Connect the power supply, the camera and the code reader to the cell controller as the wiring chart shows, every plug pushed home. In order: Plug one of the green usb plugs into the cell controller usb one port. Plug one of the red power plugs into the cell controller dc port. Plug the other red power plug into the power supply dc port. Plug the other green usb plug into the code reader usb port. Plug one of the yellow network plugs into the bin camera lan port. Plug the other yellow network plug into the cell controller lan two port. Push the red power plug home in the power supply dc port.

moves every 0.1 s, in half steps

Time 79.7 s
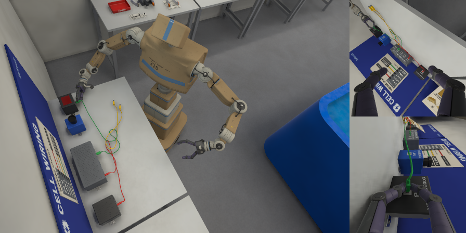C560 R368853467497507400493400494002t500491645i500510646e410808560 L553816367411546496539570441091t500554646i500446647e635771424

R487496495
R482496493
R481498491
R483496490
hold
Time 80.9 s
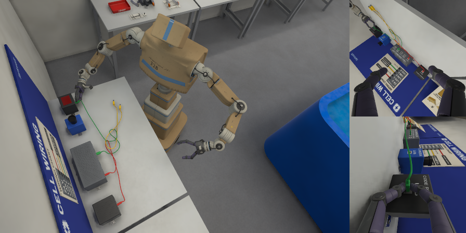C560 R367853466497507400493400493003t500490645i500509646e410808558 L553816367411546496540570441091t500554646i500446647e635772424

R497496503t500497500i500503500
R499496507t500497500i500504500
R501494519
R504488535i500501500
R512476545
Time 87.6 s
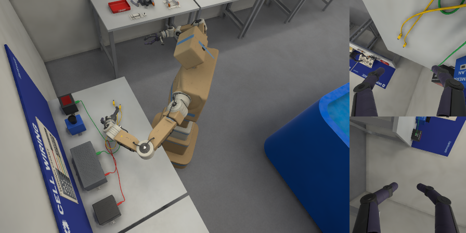C560 R482825607413520455495406467044t500469646i500530647e589778614 L434827433481562576423539449104t500561646i500440647e496775351

R485458485553460497500t500496500i500505500 L546550609461540536500t500494500i500512500
R487460486549462497500t500486500i500515500 L542552600464536533500t500494500i500512500
R489464485544466497500t500496500i500505500 L534554586471530530500t500493500i500511500
R492470486535472496500t500485500i500515500 L526558567479522522500t500493500i500512500
R497480488524480496500t500488500i500512499 L517556545486514513500t500492500i500512500
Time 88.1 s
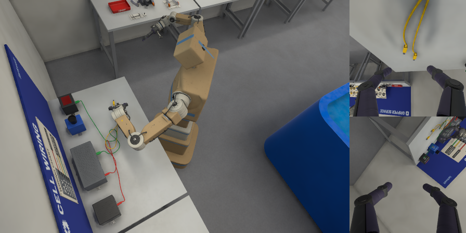C560 R478817604429542444509426433072t500455646i500544647e580772616 L444842457482576562405503469075t500550646i500458647e484783366

R501490491512490497500 L509544522t500492500i500512500
L504530509499500503500t500492500i500512500
Ri500502500 L503514503501500502500t500492500i500512500
L501504497t500489500i500511500
Lt500488500i500506500
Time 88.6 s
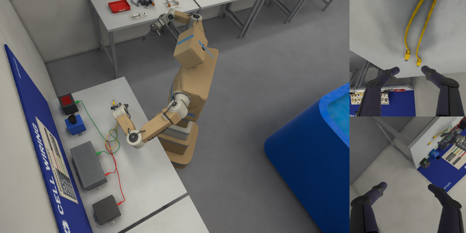C560 R478816603432546443511430430092t500445646i500554647e578772616 L445850460482578560404499472044t500537646i500476647e483787370

L501498497t500488500i500504500
Lt500490499i500502499
Lt500491497i500515495
R502496495 L499498498t500495500i500501500
L498498496t500493498i500510497
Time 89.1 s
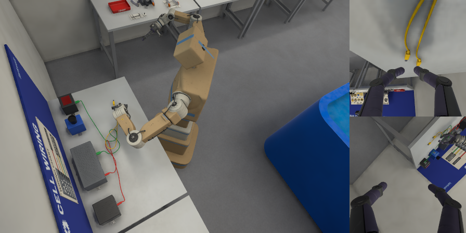C560 R478816603432546443511429430092t500445646i500554647e578772616 L445850460482578560404500471018t500521645i500486644e483787370

Lt500500501i500494502
hold
hold
L500514506500506500500
L499532513500512500500
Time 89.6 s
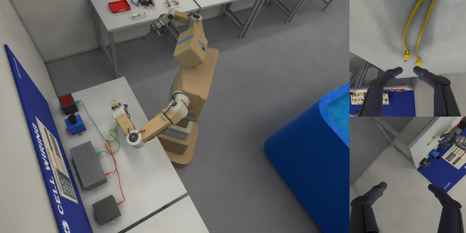C560 R478816602432546443511429430092t500445646i500554647e578772616 L444850460482578560404499472022t500520646i500481646e483788370

L499546518500514500500
L498550516498512501500e488516533
L500536511
L502520504500502500500
L502508499
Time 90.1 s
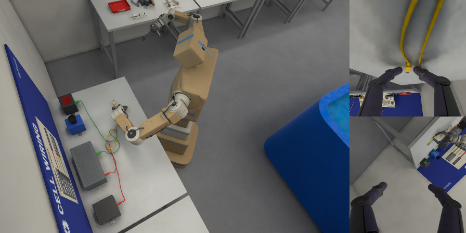C560 R478816603432546443511429430092t500445646i500554647e578771616 L444861464488578561402500481023t500520646i500481646e481792376

hold
hold
Lt500496500i500504500
hold
Lt500496500i500505500
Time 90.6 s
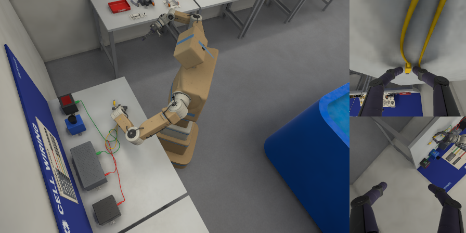C560 R478816603432546443511429430092t500445646i500554647e578772616 L444862465488578561402500481018t500518646i500483646e481792377

Lt500496500i500505500
Lt500496500i500505500
Lt500496500i500505500
Lt500496498i500507497
L502496499t500485493i500523488
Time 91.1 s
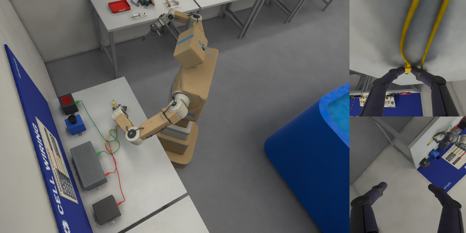C560 R478816603432546443511429430092t500445646i500554647e578772616 L444862464488578561402500481010t500514646i500487647e481792376

L502492499t500475486i500536476
L501486497t500472484i500539473
L500480496
L494470492
L486462487
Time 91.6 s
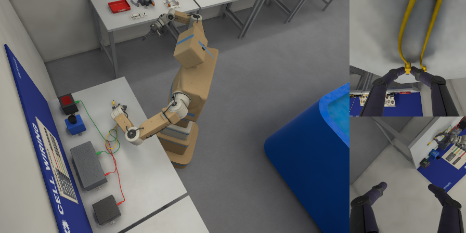C560 R478816602432546443511429430092t500445646i500554647e578772616 L443858464488578561402500481006t500512645i500489645e481790376

L481460482i500539473
L481464482
L488476488
hold
hold
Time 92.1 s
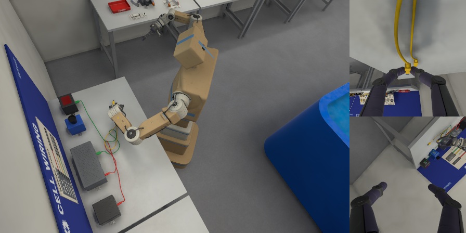C560 R478816602432546443511429430092t500445646i500554647e578772616 L439851461488578561402500481006t500512645i500489645e480786374

hold
L497492493506496498500
L493486488513488495500
L485480480521480489500
L481474475528474484500
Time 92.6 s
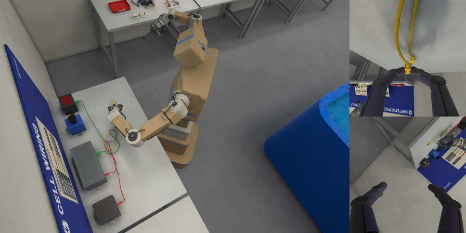C560 R478816603432546443511429430092t500445646i500554647e578772616 L437848459486572568405508471006t500512645i500489645e482787371

L478472473532468482500
L475468471535466481500
L475468471537464480500
L475472471537464480500
L476480473538464482500
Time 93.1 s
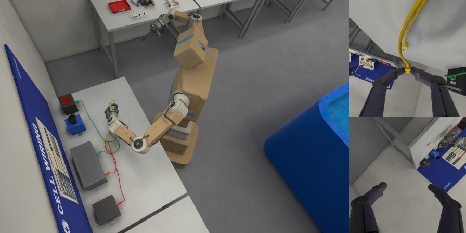C560 R478816602432546443511429430092t500445646i500554647e578772616 L429841452473552581421536450006t500512645i500489645e491789362

L476486473538464482500
L475494471537464480500
L475498471539462479500
L476500473537462480500
L476500473538462482500
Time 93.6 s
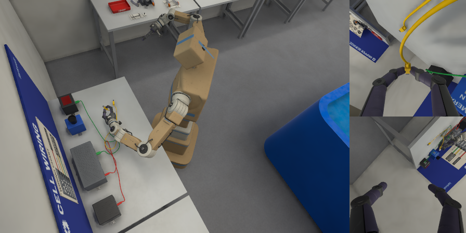C560 R478816602432546443511430430092t500445646i500554647e578772616 L422839445453532583449567446006t500512645i500489645e500796358

L474498474538462482500
L475498478537464480500
L475500476537464480500
L475500476537462480500e523536514
L477498475537462480500e522534517
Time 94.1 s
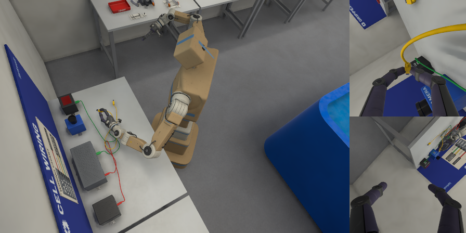C560 R478816602432546443511430430092t500445646i500554647e578772616 L414839439432516572479589460006t500512645i500489645e507805360

L477498477539462479500e522536521
L475498476537462480500
L473502477537462480500
L473502477535464481500
L475506478532468484500
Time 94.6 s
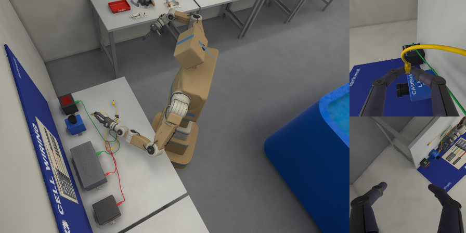C560 R478816602432546443511430430092t500445646i500554647e578772616 L406840432414510551505599489006t500512645i500489645e512814367

L476518480525474487500
L475530482518482490500
L475542482510488493500
L476544484
L481536486
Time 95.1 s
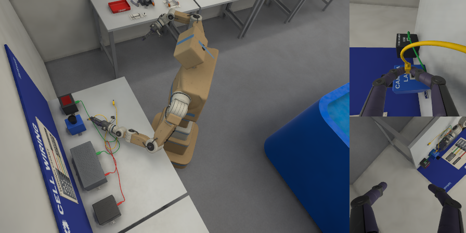C560 R478816602432546443511430430092t500445646i500554647e578772616 L399849428410510541512599501006t500512645i500489645e511820375

L489528489
L495514493
hold
hold
hold
L493498494
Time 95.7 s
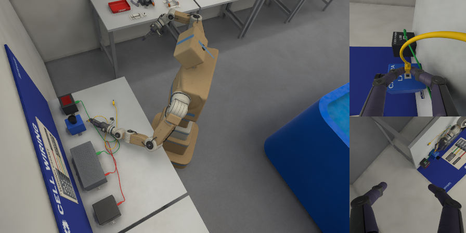C560 R478816602432546443511429430092t500445646i500554647e578772616 L398852427410511541512599501006t500512645i500489645e509821378

L485498489502498499500
L480498489
L481498491
L486498493
L491496495
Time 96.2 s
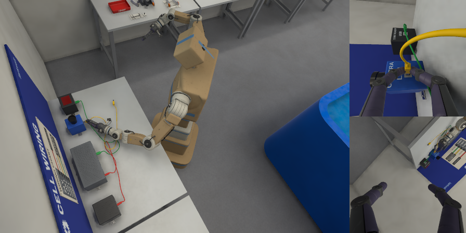C560 R478816602432546443511429430092t500445646i500554647e578772616 L393853425409510541512599502006t500512645i500489645e506820380

L497498499
hold
hold
hold
L498496496502500499500
L495498493
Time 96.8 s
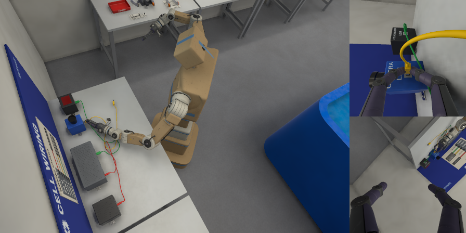C560 R478816602432546443511429430092t500445646i500554647e578772616 L393853425409511541513599503006t500512645i500489645e506820381

L492498490
L487496490
L480496489
L477496488
L477494486
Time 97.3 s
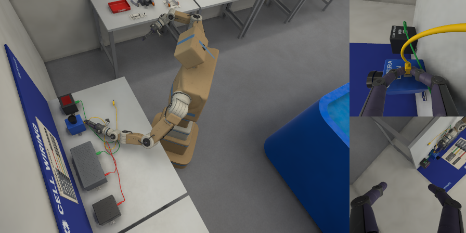C560 R479816603432546443511429430092t500445646i500554647e578772616 L390853424410511541513599503006t500512645i500489645e503819382

L476494484
hold
hold
hold
L490492491
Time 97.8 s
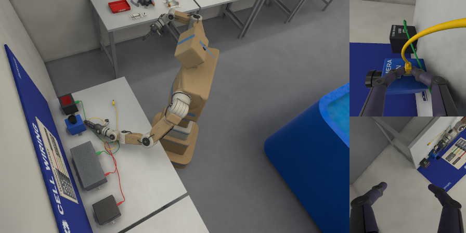C560 R479816602432546443512429430092t500445646i500554647e578772616 L390853423410511542513599503006t500512645i500490644e502819383

L495492493i500537476
L496492495t500480490i500529484
Lt500494497i500509496
L498492494t500505501i500494502
L503492492t500506501i500492502
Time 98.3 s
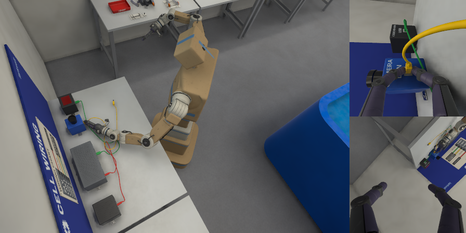C560 R478816603432546443511429430092t500445646i500554647e578772616 L390853423409511541513599503012t500516646i500488645e503819382

L514492487t500505501i500491502
L529490488498500501500t500503500
L538482486495504504500t500502500i500498500
L539472490490512507500t500501500i500499500
L533458495481520510500
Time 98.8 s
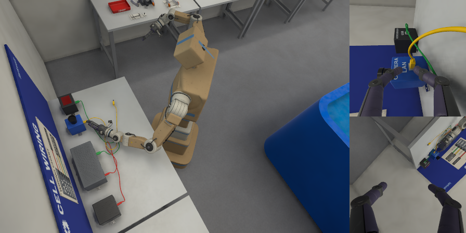C560 R478816602432546443511429430092t500445646i500554647e578772616 L397848421411511545510599497023t500521646i500481646e509818374

L529446501473526514500i500499500
L524448505473524514500
L517460504479520511500
L510476502488512507500
L504488500
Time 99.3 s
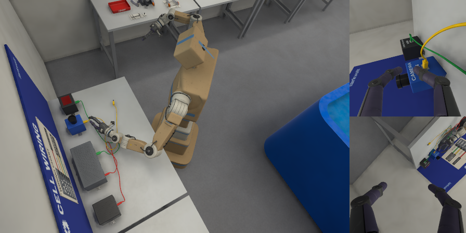C560 R478816602432546443511430430092t500445646i500554647e578772616 L401839422418512556500598478024t500521646i500480647e509809363

hold
hold
hold
L507498506493506503500
L513496514485514506500
L520496526477522512500
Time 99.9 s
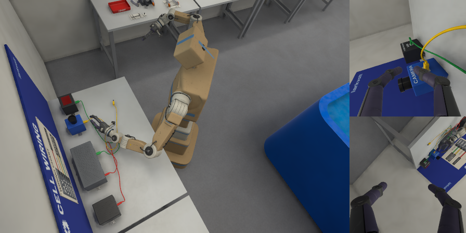C560 R478816602432546443511430430092t500445646i500554647e578772616 L403839425421514560495596471024t500521646i500480647e508808362

L526498537468530516500
L531498543460536519500
L535496548457540521500
L535496548455542521500
L536496550455544521500
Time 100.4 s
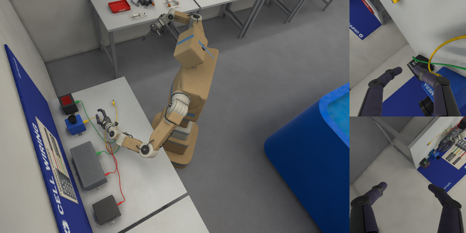C560 R478816602432546443511430430092t500445646i500554647e578772616 L411839436438525575468579448024t500521646i500480647e502801359

L536494550455544521500
L534494549455542521500
L534494549453542522500
L533494553453542522500
L535494552455542521500
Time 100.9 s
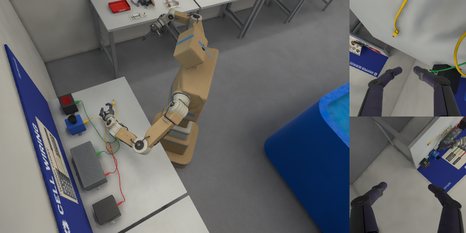C560 R478816602432546443511430430092t500445646i500554647e578772616 L421839451463549579430541441024t500521646i500480647e493792362

L535494552455542521500e446464538
L535494552454542519500
L533496551454540519500
L532506550460536519500
L527516543466532517500
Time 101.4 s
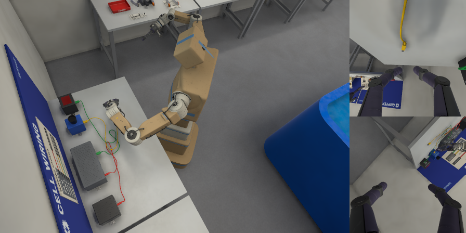C560 R478816603432546443511429430092t500445646i500554647e578771616 L430841464477571566408507461024t500521646i500480647e480784373

L518528532476522510500
L512536523485512506500
L505534513493504503500
L503526507
L501512502500500500500
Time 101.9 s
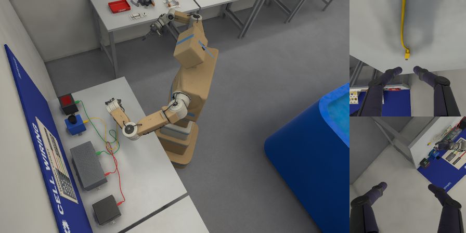C560 R478816602432546443511430430092t500445646i500554647e578771616 L432849469479577560405500468024t500521646i500480647e477786381

hold
hold
hold
L499516503500502500500
L498534510500504500500
L497548514500506500500
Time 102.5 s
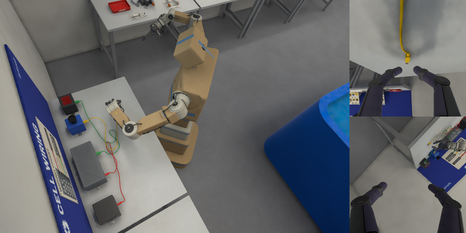C560 R478816603432546443511429430092t500445646i500554647e578771616 L431853470481577561405500470024t500521646i500480647e476788383

L498550516501504502500
L498538512501502502500
L502520504
L501506497
L501500497
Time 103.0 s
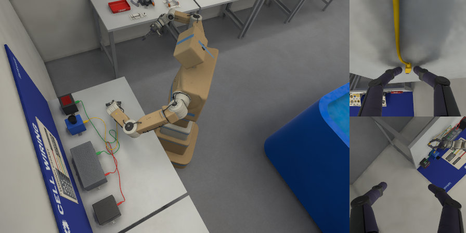C560 R478816602432546443511429430092t500445646i500554647e578771616 L431862473481577561404499472024t500521646i500480647e477792388

hold
Lt500495500i500505500
hold
Lt500495500i500505500
Lt500495500i500505500
Lt500495500i500505500
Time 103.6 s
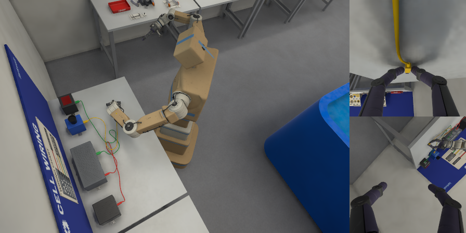C560 R478816603432546443511429430092t500445646i500554647e578771616 L430862473481577561404499472013t500515646i500485647e477792388

Lt500495500i500505500
Lt500494497i500509496
Lt500483491i500525486
Lt500474484i500538474
Lt500472483i500540472
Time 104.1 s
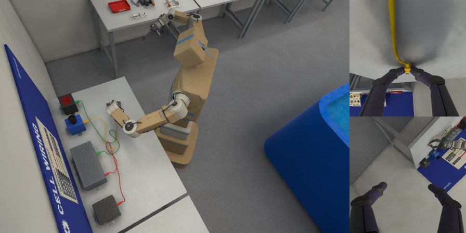C560 R478816603432546443511429430092t500445646i500554647e578771616 L430862473481577561404499472006t500511645i500488646e477792388

Lt500472483
hold
L501492497t500473484
L501484497
L500476496
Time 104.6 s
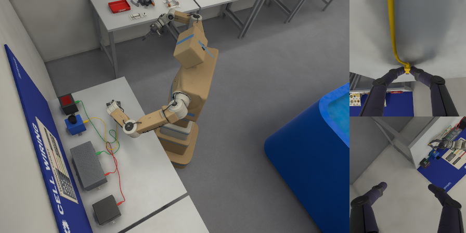C560 R478816603432546443511429430092t500445646i500554647e578771616 L430861473481577561404499472006t500511645i500488646e476791387

L502464490
L505450485
L505438481
L502434480
L503442481
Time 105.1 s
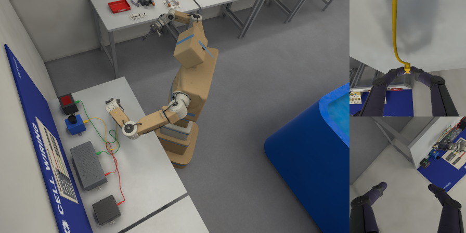C560 R478816603432546443511429430092t500445646i500554647e578771616 L431848470481577561404499471006t500511645i500488646e476786382

L501448482
L502470488
hold
hold
hold
hold
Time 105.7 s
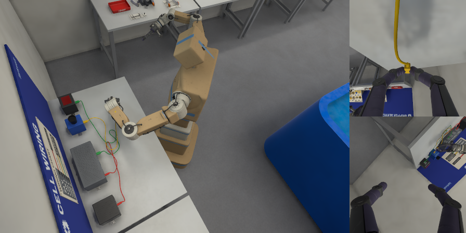C560 R478816603432546443511429430092t500445646i500554647e578771616 L431842468481577561404499472006t500511645i500488646e476782380

hold
L502498484506496498500
L504498468513490495500
L508498447521480489500
L512500430529474486500
L511500419534468483500
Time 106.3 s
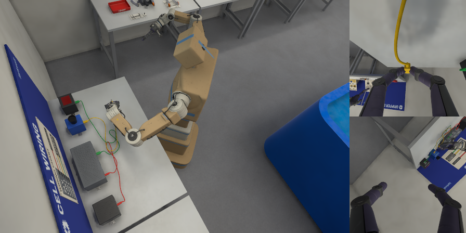C560 R478816602432546443511429430092t500445646i500554647e578771616 L432842458478570568409510460006t500511645i500488646e483785368

L512500415538466482500
L513500412540466481500
L514500409540466481500
L511500408540464481500
L511498413540466481500
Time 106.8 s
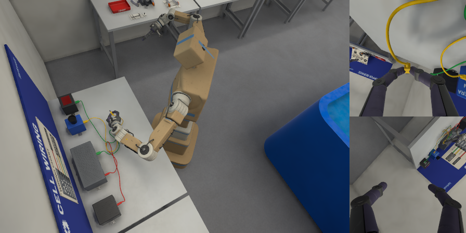C560 R478816602432546443511429430092t500445646i500554647e578771616 L434841436465549580429542443006t500511645i500488646e502784350

L511498413539466484500e546478465
L512500410539464484500e540482472
L512500410540464481500
L514502409542464480500
L513500412541464483500
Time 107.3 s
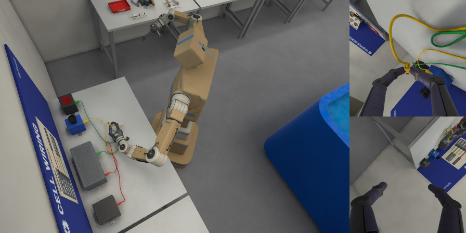C560 R478816602432546443511430430092t500445646i500554647e578772616 L436841413447530579457571444006t500511645i500488646e513780343

L511502413538464482500
L509500414538464482500
L510498411540462481500
L514496414541462483500
L515496413541462483500
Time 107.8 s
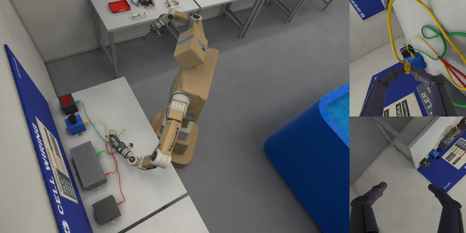C560 R478816602432546443511430430092t500445646i500554647e578772616 L438840390427516567486592463006t500511645i500488646e519782341

L514498416541464483500
L511498419538464482500
L508500421536464483500
L503506425532468484500
L496518434528474488500
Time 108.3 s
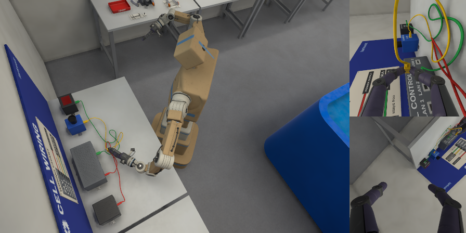C560 R478816602432546443511430430092t500445646i500554647e578772616 L440840371413511548507599491006t500511645i500488646e524784341

L491532447518480492500
L485542465511488495500
L484546477
L486538487
L492528490500498500500
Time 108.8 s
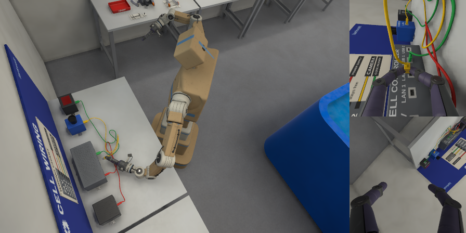C560 R478816602432546443511430430092t500445646i500554647e578772616 L436850360409510540513599504006t500511645i500488646e526797346

L498514494
hold
hold
hold
hold
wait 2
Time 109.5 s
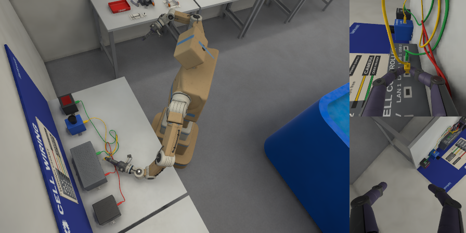C560 R478816602432546443511430430092t500445646i500554647e578772616 L435853359409511539513599504006t500511645i500488646e526800348

L493496499498500501500
L483496496496500502500
L479496496
L481500495496500502500
L486498497
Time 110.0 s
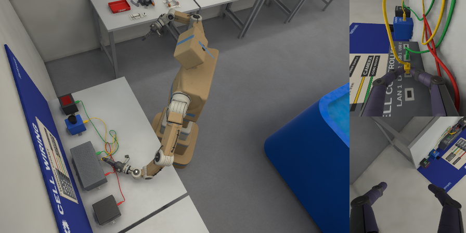C560 R478816602432546443511430430092t500445646i500554647e578772616 L431852358409511539512599502006t500511645i500488646e525801349

L491500499
hold
hold
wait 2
L499496498501504502500
L496496495501506502500
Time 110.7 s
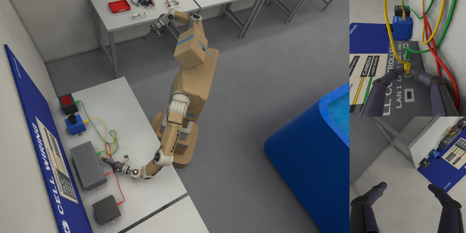C560 R478816602432546443511430430092t500445646i500554647e578772616 L430853358409511540512599501006t500511645i500488646e524802350

L492496492
L488496492500502500500
L481496491
L476496489
L474496489
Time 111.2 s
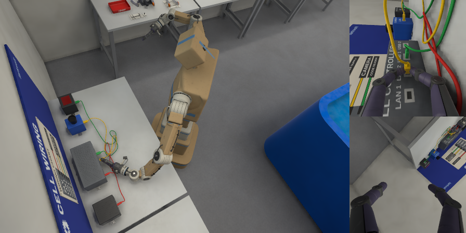C560 R479816602432546443511429430092t500445646i500554647e578772616 L428853357410511542512599501005t500511645i500489645e522805352

L476494489
L479494491501498502500
hold
hold
L482494493
hold
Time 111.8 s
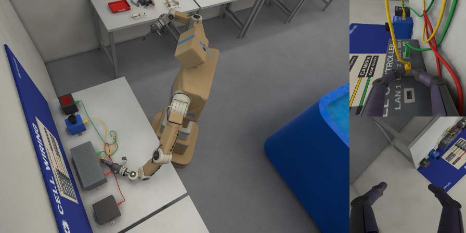C560 R479816602432546443512430430092t500445646i500554647e578772616 L427853357410511542513599502005t500512645i500489645e521805353

L479496491
L478496490
hold
hold
L476494490
L476494489
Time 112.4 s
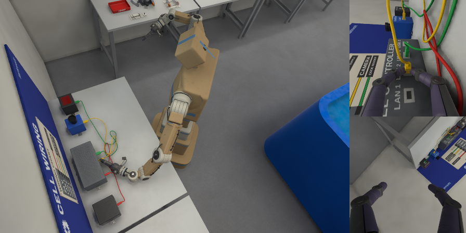C560 R479816602432546443512430430092t500445646i500554647e578772616 L427853356410511543513599502005t500512645i500489644e521806354

hold
L473494488
hold
hold
Lt500471483i500538475
